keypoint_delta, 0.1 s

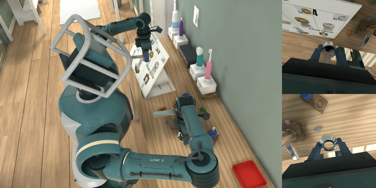R 108 918 627, 0 100 0, 21 0 -98, 54. L -44 798 1052, -1 100 0, 22 0 -98, 44. Base. Camera 1062, -6 71 70, 100 9 0

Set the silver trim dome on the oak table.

R501521473501500490497500509 L500499500498501509502501490 B500500500
